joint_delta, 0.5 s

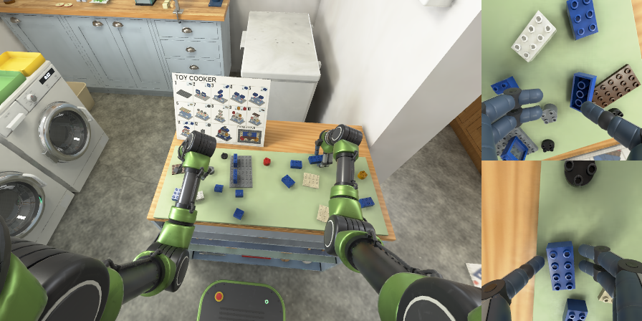R joints 9 26 71 17 -60 153, 687 -290 31, -1 0 -100, -97 -24 1, 44, tips 0 -31 145, 12 30 146, -12 30 146. L joints -7 9 103 -36 -93 -120, 543 226 75, 0 0 -100, 49 87 0, 44, tips 0 31 129, 12 -30 130, -12 -30 131. Torso joints 711. Base. Camera 106 6 825, 56 5 -83, 9 -100 0

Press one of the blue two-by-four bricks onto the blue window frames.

R500499499500502499490t500505500i500496500m500496500 L500500500500500500501t500500500i500500500m500500500 B500500500
